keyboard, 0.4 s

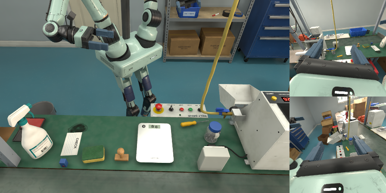R -150 360 710, 99 12 -8, -9 2 -100, 94. L 224 320 991, -2 10 -99, -96 29 5, 89. Camera 796, 0 69 72, 100 0 0

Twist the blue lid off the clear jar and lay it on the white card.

L> d2 f40 s62 i11 q2 j8
